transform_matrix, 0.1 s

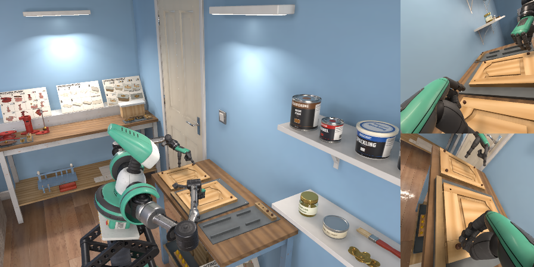R 407 -91 69, 1 0 -100, 48 88 1, 0, tips 16 45 123, 25 50 125, 6 49 124, -10 43 56, -22 42 51. L 495 305 109, 6 -41 -91, -68 65 -34, 72, tips 15 12 123, 15 -105 124, 6 -44 74, -10 -40 66, -21 -40 59. Base. Camera -81 -1460 1089, 33 86 -38, 93 -37 -2
right matrix: -0.876 0.483 0.008 0.407 0.483 0.876 0.001 -0.091 -0.006 0.005 -1.000 0.069; gripper: 0.000; thumb: 0.016 0.045 0.123; index: 0.025 0.050 0.125; middle: 0.006 0.049 0.124; ring: -0.010 0.043 0.056; little: -0.022 0.042 0.051
left matrix: -0.729 -0.682 0.063 0.495 -0.641 0.647 -0.412 0.305 0.240 -0.341 -0.909 0.109; gripper: 0.072; thumb: 0.015 0.012 0.123; index: 0.015 -0.105 0.124; middle: 0.006 -0.044 0.074; ring: -0.010 -0.040 0.066; little: -0.021 -0.040 0.059
base: 0.000 0.000 0.000

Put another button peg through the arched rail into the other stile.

right matrix: -0.869 0.494 0.008 0.412 0.494 0.869 0.001 -0.093 -0.006 0.005 -1.000 0.069; thumb: 0.016 0.054 0.119; index: 0.022 0.047 0.123; middle: 0.006 0.047 0.122; ring: -0.010 0.042 0.058; little: -0.021 0.041 0.053
left matrix: -0.729 -0.682 0.063 0.495 -0.641 0.647 -0.412 0.305 0.240 -0.341 -0.909 0.108; gripper: 0.071; thumb: 0.015 0.011 0.123; index: 0.015 -0.106 0.124
